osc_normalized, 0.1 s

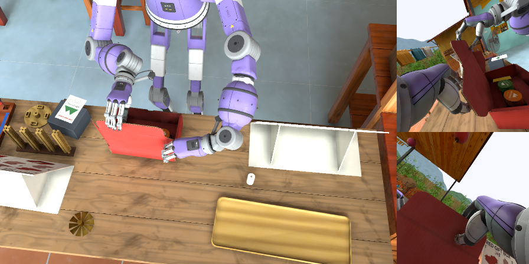R 605 -50 1062, 76 0 -65, 65 0 76, 40, tips 15 19 124, 21 74 126, 4 74 125, -12 75 121. L 627 122 950, -4 -45 -89, -32 85 -41, 42, tips 15 -19 124, 21 -75 125, 4 -77 125, -13 -77 122. Base. Camera 1187 304 2142, -48 -8 -88, -14 99 -2

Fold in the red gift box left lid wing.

[0.000, 0.000, 0.000, 0.000, 0.000, 0.000, 0.37, 0.000, 0.008, 0.000, 0.000, -0.008, 0.000, 0.000, -0.008, 0.000, 0.000, -0.009, 0.000, 0.000, 0.000, 0.000, 0.000, 0.000, 0.000, 0.10, 0.000, 0.000, 0.000, 0.000, 0.000, 0.000, 0.000, 0.000, 0.000, 0.000, 0.000, 0.000, 0.000, 0.000, 0.000]
